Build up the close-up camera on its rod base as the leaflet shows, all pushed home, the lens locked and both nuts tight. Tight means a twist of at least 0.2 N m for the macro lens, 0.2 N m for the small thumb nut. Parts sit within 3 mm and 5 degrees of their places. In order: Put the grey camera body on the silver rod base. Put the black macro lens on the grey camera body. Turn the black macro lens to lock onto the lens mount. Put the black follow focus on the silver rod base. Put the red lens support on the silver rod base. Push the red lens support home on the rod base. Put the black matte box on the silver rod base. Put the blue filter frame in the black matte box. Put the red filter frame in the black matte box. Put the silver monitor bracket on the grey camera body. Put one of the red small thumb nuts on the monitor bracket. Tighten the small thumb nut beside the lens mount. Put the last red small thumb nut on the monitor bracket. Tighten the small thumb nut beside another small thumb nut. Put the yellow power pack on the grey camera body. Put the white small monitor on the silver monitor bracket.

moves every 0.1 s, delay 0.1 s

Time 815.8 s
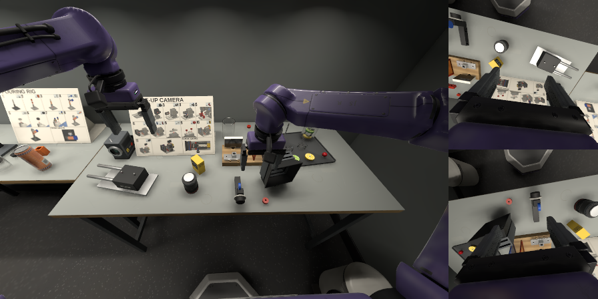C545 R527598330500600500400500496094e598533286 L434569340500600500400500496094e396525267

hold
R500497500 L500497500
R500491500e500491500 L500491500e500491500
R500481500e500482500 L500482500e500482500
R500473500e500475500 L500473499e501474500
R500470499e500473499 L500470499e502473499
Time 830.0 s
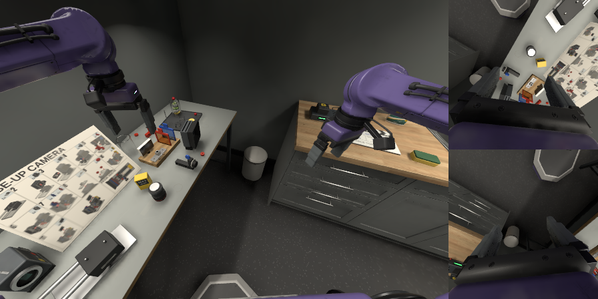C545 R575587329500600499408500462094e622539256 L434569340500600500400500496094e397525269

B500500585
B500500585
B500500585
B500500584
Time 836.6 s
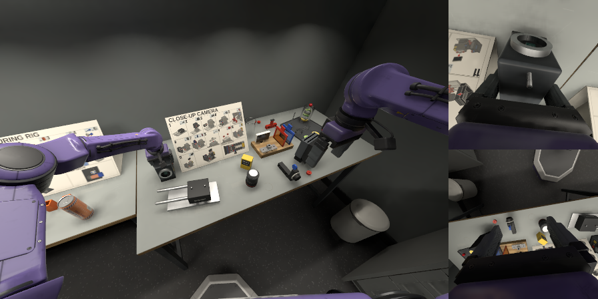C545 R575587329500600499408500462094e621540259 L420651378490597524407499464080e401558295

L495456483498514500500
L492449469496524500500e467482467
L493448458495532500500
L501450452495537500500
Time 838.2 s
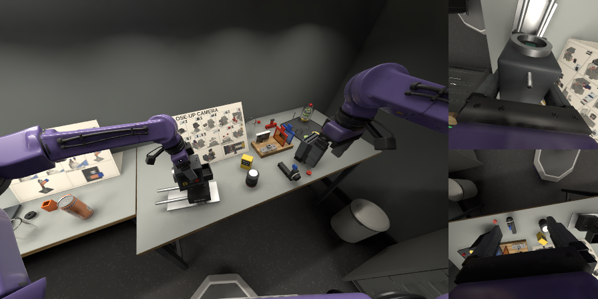C545 R575587329500600500408500462094e620540259 L468621344523597506470501595080e392549286

L508518497
L501510498
L500502498501501500500
hold
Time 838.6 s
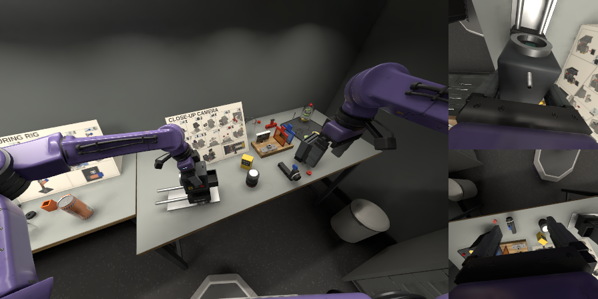C545 R575587329500600499408500462094e621540259 L472628343525597505480500598080e395554290

hold
hold
hold
hold
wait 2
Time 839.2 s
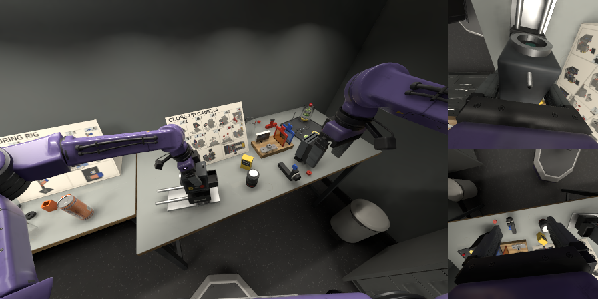C545 R575587329500600499408500462094e621540259 L472628343525597505481500598080e394554290

hold
L501498498
L501500498499500500500
L501502498
L501503499
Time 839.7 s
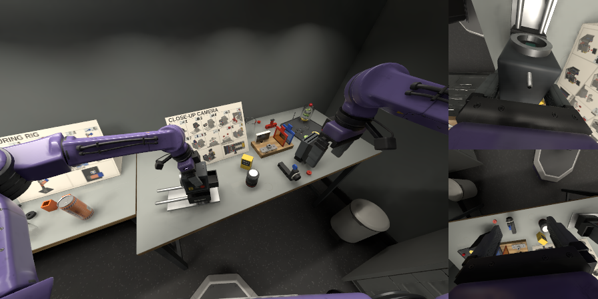C545 R575587329500600499408500462094e621540259 L472629343525597505481500598080e395554290

L501503499
L500503499
L500502499
L500502499
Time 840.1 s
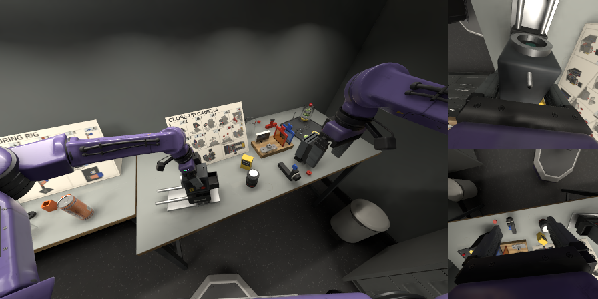C545 R575587329500600499408500462094e621540259 L473631343526597505481501598080e395555290

L500502499
L500503499
L500503499
L500502499
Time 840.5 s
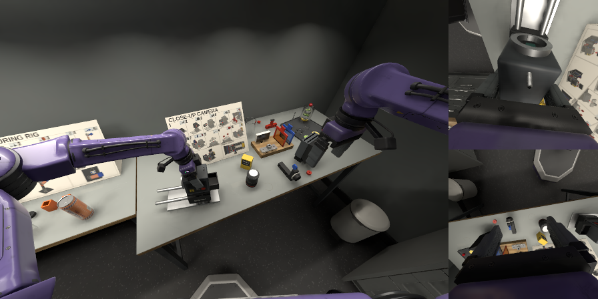C545 R575587329500600499408500462094e621540259 L473633343525597505481500598080e395556291

L499502499
L499502499
hold
hold
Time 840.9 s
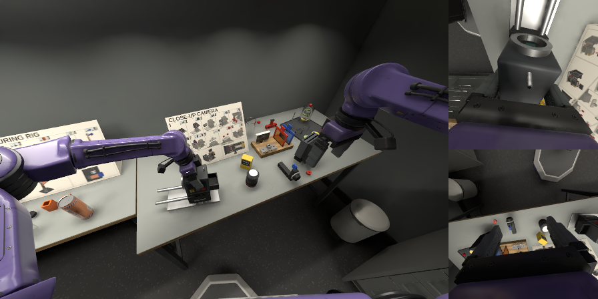C545 R575587329500600500408500462094e621540260 L473634343525597505481500598080e395556292

L499498500500500500500
hold
hold
hold
hold
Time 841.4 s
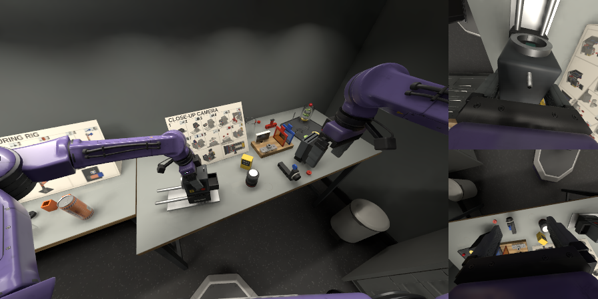C545 R575587329500600499408500462094e621540259 L473634343525597505481500598080e395556291

hold
L501500499499500500514
hold
L500501499
hold
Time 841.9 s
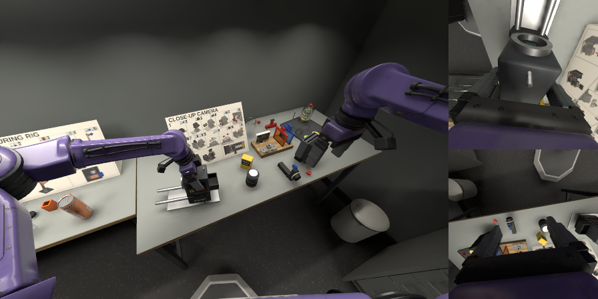C545 R575587329500600500408500462094e621540259 L473634343525597505481500598094e395556291

hold
hold
hold
R499501501500500500494 L500499499
R492507506e499504510 L498493499
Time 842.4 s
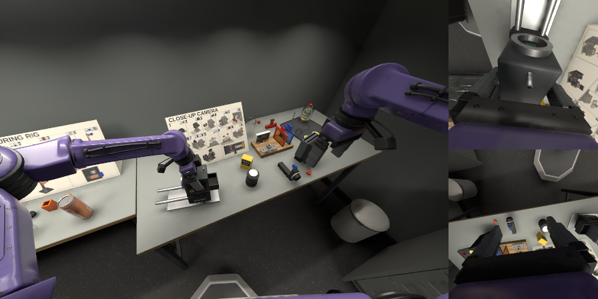C545 R575587329500600500408500462094e621540259 L473634343525597505481500598094e395556291

R484515513e497508521 L496485499
R473527521e491506532 L493472499
R464536528e483500538 L488463498
R459542532e473493542 L480461495499499503500
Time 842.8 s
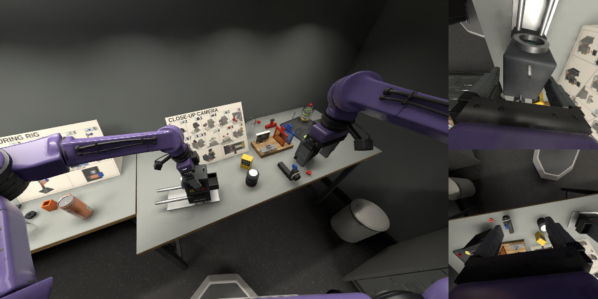C545 R569594334500600499408500462088e619541266 L471627343525597505481500598094e394554290

R457544533 L471468490498499507500
R458545532501499501500 L460481483497499510500
R458545532 L451495477497499512500
R459547531 L448512473497499513500e477502475
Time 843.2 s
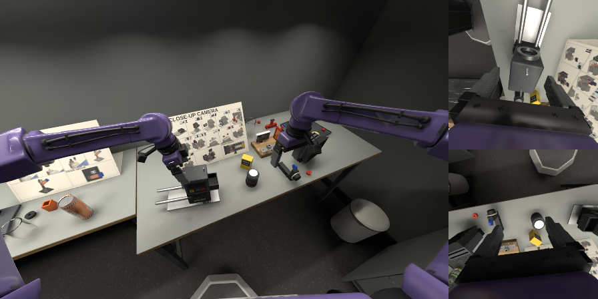C545 R554610346500600498408500461088e608539282 L460617339517598503479500598094e390548283

R460548530502499501500 L450525473497499512500e479509479
R462551528 L459529478497499511500e483511485
R467552525 L470525484497499509500
R476547518e475525526 L483515490
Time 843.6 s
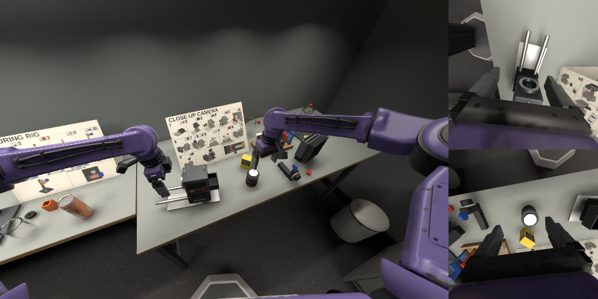C545 R540628357500600499408500460088e595544297 L444625330504600501478500598094e382550275

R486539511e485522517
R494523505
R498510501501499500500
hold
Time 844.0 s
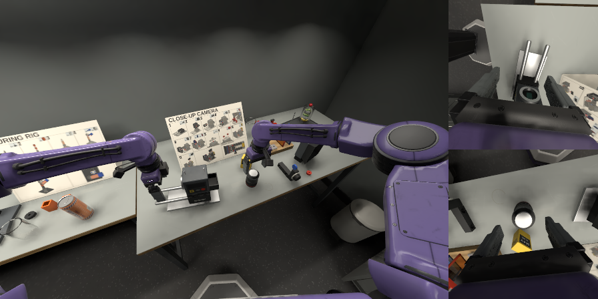C545 R534640360500600499408499460088e587552304 L440627328500600499478501597094e380552273

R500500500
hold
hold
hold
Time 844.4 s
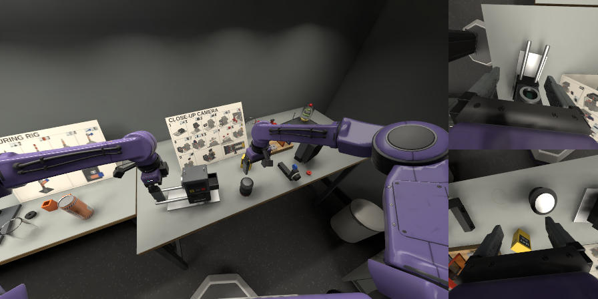C545 R534640360500600500409500459088e587552304 L440627328500600499478501597094e380552273

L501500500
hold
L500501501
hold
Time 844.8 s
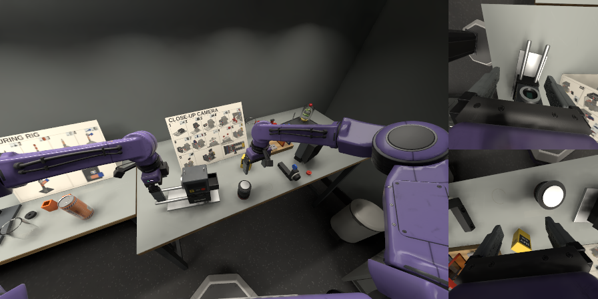C545 R534640360500600500409500460088e587552304 L440627328500600499478501597094e380552274

hold
hold
R494497491
R487494481
R477491467
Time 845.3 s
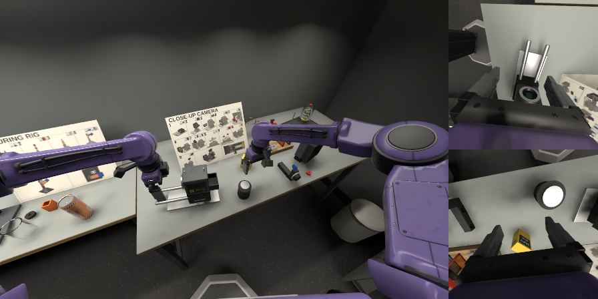C545 R534640360500600500409500460088e587552304 L440628328500600499478501597094e380552274

R472491459500499500500 L500499499
R474499462e496490497
R482507473e496497500
R491509486
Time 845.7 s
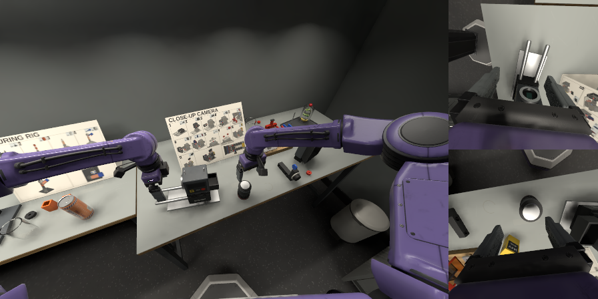C545 R525638347500600500409500459088e586546302 L441627328500600499478501597094e381552274

R497506495
hold
hold
hold
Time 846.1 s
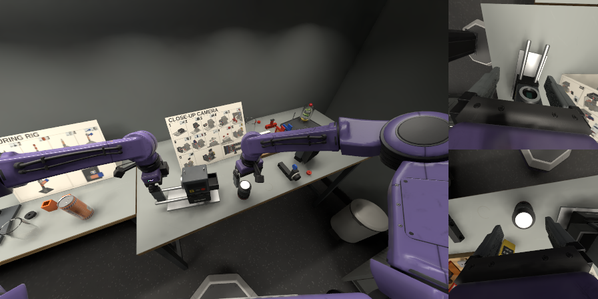C545 R523640343500600500409500459088e585546302 L440627328500600499478501597094e380551273

R500508500500501500500
R500518501500502500500
R500530501
R499536500e496518509
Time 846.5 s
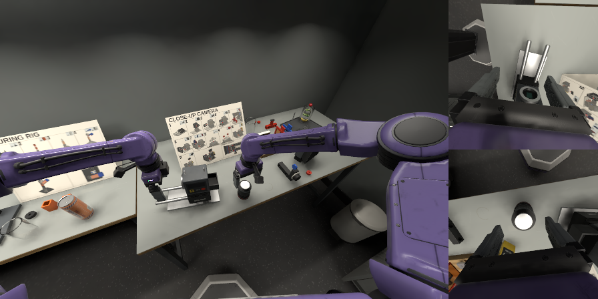C545 R523643344500600500408500460088e584547303 L440627328500600499478501597094e381552274

R500532499
R500522499
R500510500
hold
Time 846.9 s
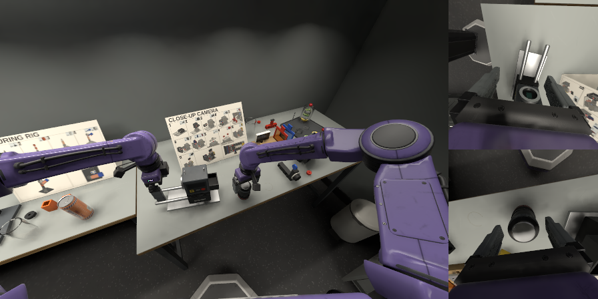C545 R523654344500600499408500460088e582553306 L440627328500600499478501597094e381551274

R500501500
hold
R500500500500500500460
R500500500500500500460
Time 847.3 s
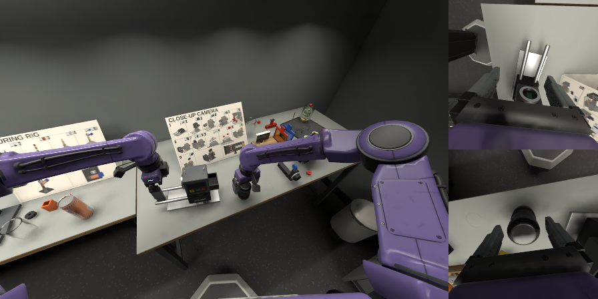C545 R523655344500600500408500460087e582553307 L440627328500600499478501597094e381552274

R500499500500500500460
R500500500500500500490
R500500500500500500490
R500500500500500500490
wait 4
R500490500 L508488502501501495494
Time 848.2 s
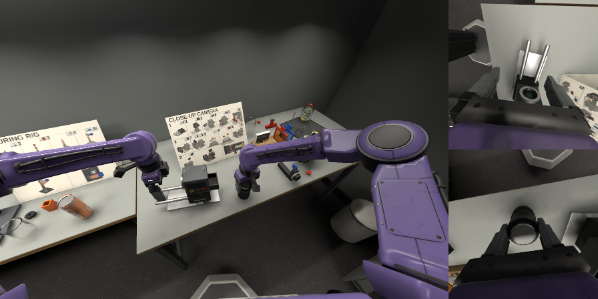C545 R523655344500600500408500460058e582553307 L440627328500600499478501597094e381552274

R499479500500501502500 L517473505501503489500
R494462499500504510500 L529454508502505480500
R488449497499507519500e537491481 L538440510502506475500
R479437494497510528500e546497476 L546433511503506471500
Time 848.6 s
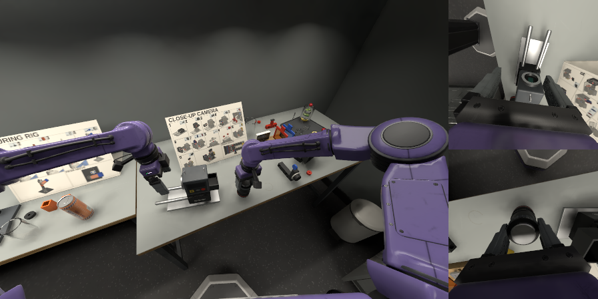C545 R522647343493600500407494463058e584550304 L448617330516599500482503598088e380551272

R472430493495512533500e545502475 L552432512504506470500
R466426493494513535500e539506477 L556435513504506469500
R463425493493512535500e533509480 L557441513505506469500
R461424492491511536500e527512484 L551462510505505473500
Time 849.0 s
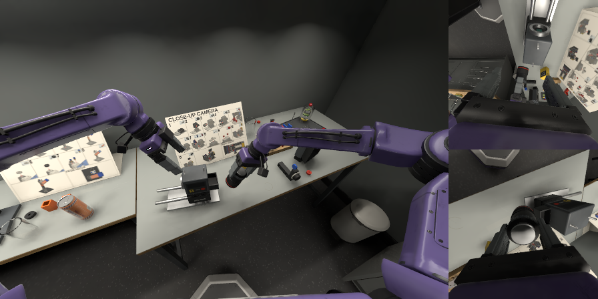C545 R511622341455589498413456478058e600550296 L466592335550586502491503600088e380550272

R462426492490511535500e522514488 L542485506504504478500
R469436493491509530500e515512492 L526499503503502486500
R477451495493506523500
R487471497495503515500 L503501500501500497500
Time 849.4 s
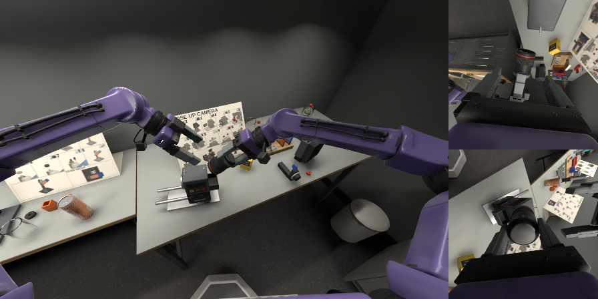C545 R499598338424565497435424494058e608554291 L480586337570572503496500600088e382552276

R493486498
hold
L500500500
hold
L501501499
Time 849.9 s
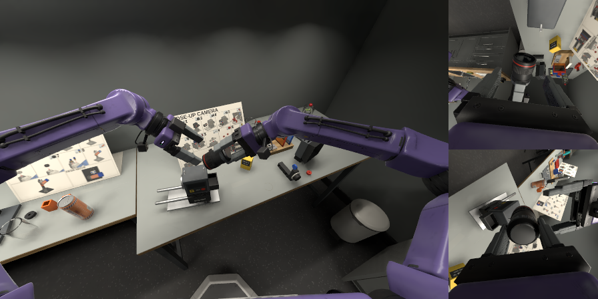C545 R496593338418557496443418498058e609556291 L480586337571571503496500600088e382553276

L507505499499500501500
L514512500
L524523501
L531531501
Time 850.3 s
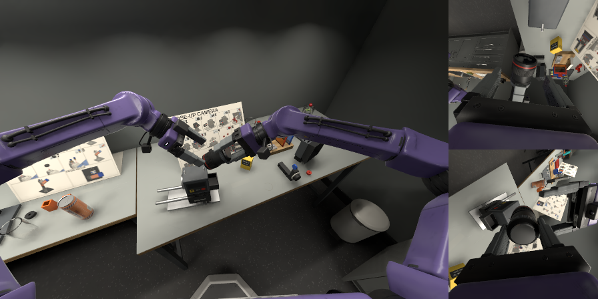C545 R496593338418557496443418498058e609556291 L483589338570571503496501600088e383553278

L528528500
L520519500
L509509499e504504506
L503503499e501504503
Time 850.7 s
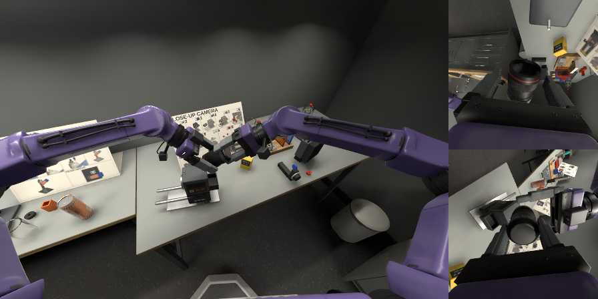C545 R496593338418557496443418498058e609555291 L492598338570571502496501600088e388553283

R500499499
hold
hold
L501500500500501500460
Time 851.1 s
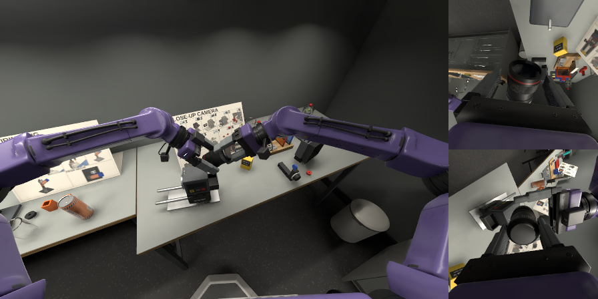C545 R496593338418557496443418498058e609556291 L492599338570571503496501600088e388555284

L500500499500501500460
L500500499500500500460
L500499499500500500460
L500499500500500500490
L500499500500500500490
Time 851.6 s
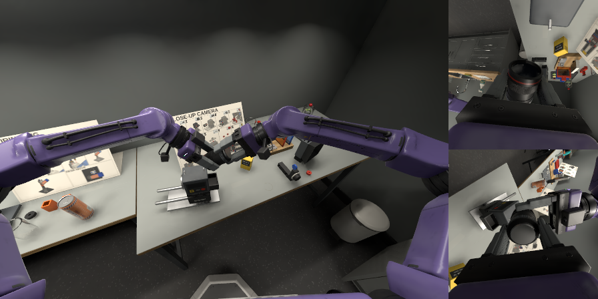C545 R496593338418557496443418498058e609556291 L492599338570571502496501600058e388555284

L500500500500500500490
hold
hold
hold
L500499499
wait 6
R500500500501500500524
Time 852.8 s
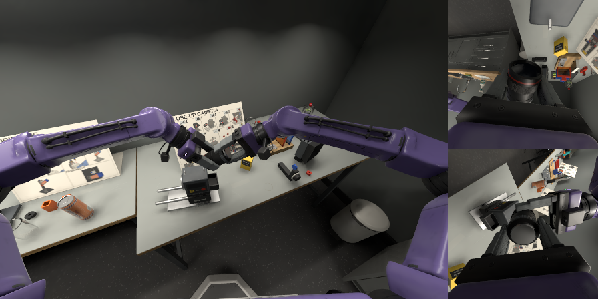C545 R496593338418557496443418498058e609556291 L492599338570571502496501600058e388555284

hold
hold
R500500499
hold
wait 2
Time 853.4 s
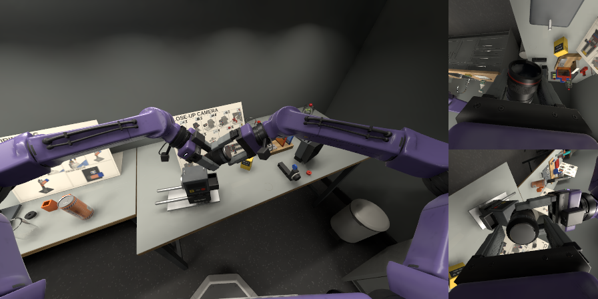C545 R496593338418557497443418497082e609556291 L492599338570571502496501600058e388555285

R505496499 L486501495496500501500
R511492500 L471504490491501502500
R520486500 L450509484484503503500
R524482500 L436512480478504505500
R519485500 L426515480474505506500e483511483
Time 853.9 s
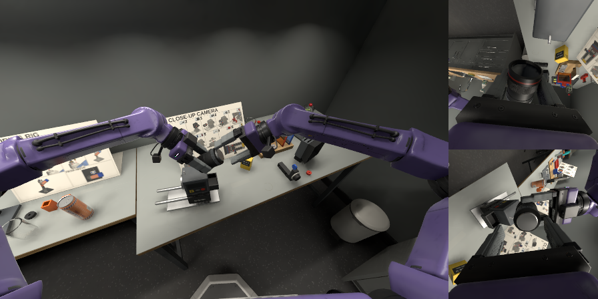C545 R500590338418557497443418497082e611555288 L484600335568573494497510599058e384556281

L424517482472505508500e487511487
R502498500499500500500 L424522486472505510500
L425526490473505511500
L430534496474505512500
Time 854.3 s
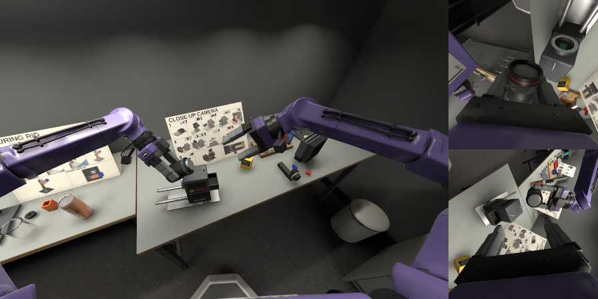C545 R505587338418557497443418497082e614555286 L457607328561572467500542591058e379560276

L437542501474506513500
L452553508475506514500
L469559514476506515500e544526550
L494554515479506515500
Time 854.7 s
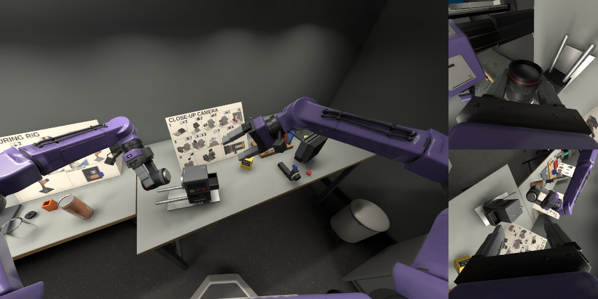C545 R505587338418557496443418498082e614555286 L434621328547565441497568573058e385562284

L513541513483506513500
L523522509490504508500
L522508505
L514501502
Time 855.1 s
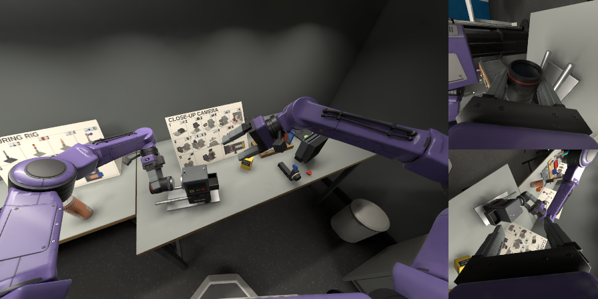C545 R505587338418557496443418498082e614555285 L435637333533556424490582556058e403572299

hold
L501500500500500500500
hold
R501500500
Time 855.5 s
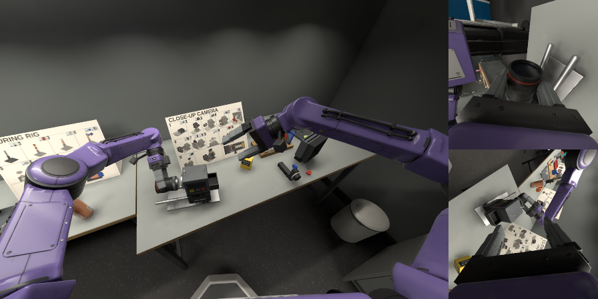C545 R505586338418557496443418498082e614555286 L438637334533556424489582556058e406572301

hold
hold
hold
R500499499
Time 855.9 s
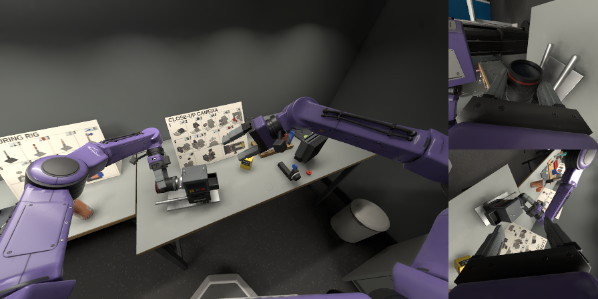C545 R505586338418557496443418498082e614555286 L438637334532556424489582556058e405572301

R501499499
hold
R501500499
hold
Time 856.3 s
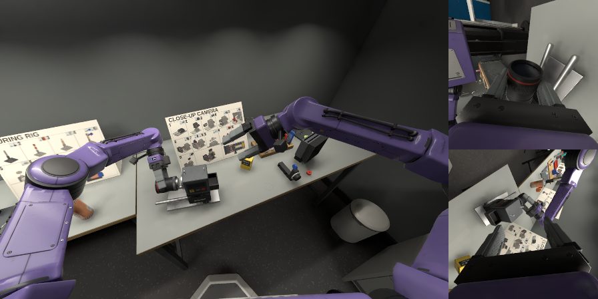C545 R505586338418557496443418498082e614555285 L438637334532556424489582556058e406572301

hold
L501499500
L503498500
L505497500500501500500
L506498500
